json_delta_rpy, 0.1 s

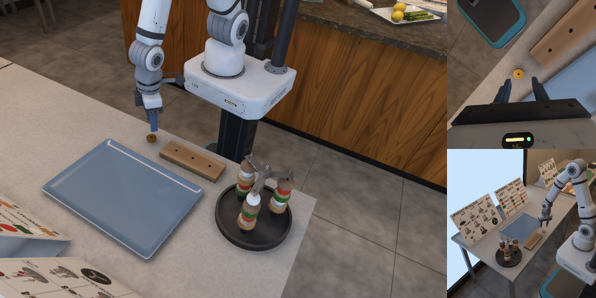R 418 -13 86, 0 0 -100, 56 83 0, 44. Base. Camera 931 534 708, -63 -35 -70, -57 82 10

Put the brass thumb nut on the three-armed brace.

{"arm": {"position": {"x": 0.2, "y": -3.3, "z": -14.5}, "rotation": {"roll": 0.1, "pitch": 0.0, "yaw": 2.9}}}
